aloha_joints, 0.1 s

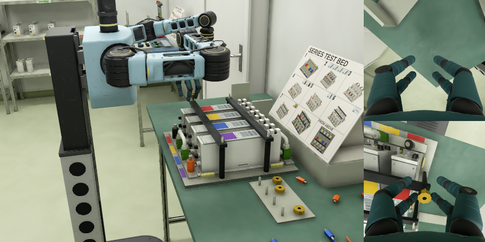R joints 89 10 -85 108 90 -95 -7, 334 48 170, 0 0 -100, -26 97 0, 45, tips 19 -30 131, 19 31 131, -19 20 130, -19 -20 130. L joints 83 61 -73 99 88 -103 85, 480 309 197, -1 2 -100, -67 -74 -1, 33, tips 19 25 131, 19 -25 131, -19 -25 132, -19 25 131. Torso joints 730. Base. Camera 30 -1315 645, 18 90 -39, 98 -21 -3
[1.452, 1.064, -1.271, 1.736, 1.530, -1.795, 1.491, 0.30, 0.019, 0.025, 0.131, 0.019, -0.025, 0.131, -0.019, -0.025, 0.132, -0.019, 0.025, 0.131, 1.555, 0.180, -1.488, 1.891, 1.578, -1.649, -0.120, 0.40, 0.019, -0.030, 0.131, 0.019, 0.031, 0.131, -0.019, 0.020, 0.130, -0.019, -0.020, 0.130, 0.730, 0.000, 0.000, 0.000]

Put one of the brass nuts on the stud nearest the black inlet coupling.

[1.452, 1.065, -1.271, 1.736, 1.530, -1.795, 1.491, 0.30, 0.019, 0.025, 0.131, 0.019, -0.025, 0.131, -0.019, -0.025, 0.132, -0.019, 0.024, 0.131, 1.548, 0.181, -1.497, 1.897, 1.566, -1.642, -0.117, 0.41, 0.019, -0.031, 0.131, 0.019, 0.031, 0.131, -0.019, 0.003, 0.124, -0.019, -0.003, 0.124, 0.730, 0.000, 0.000, 0.000]
